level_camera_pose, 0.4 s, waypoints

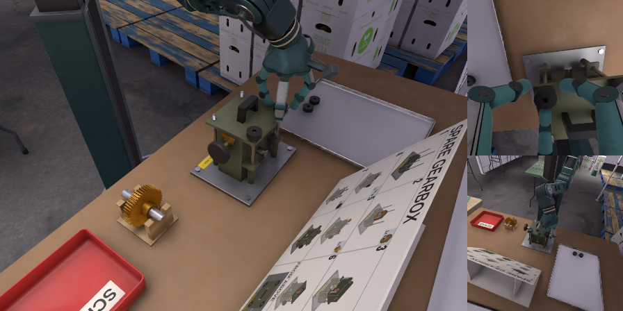R 106 410 564, 0 100 0, -95 0 -30, 46, tips 0 -31 152, 28 16 152, -27 16 152. Base. Camera 571, 1 70 71, 100 -1 0
R526603391500600500405500470046t500500500i500500500m500500500 B500500500

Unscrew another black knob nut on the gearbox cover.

R526603392499600500414500552046i499500500m499501501
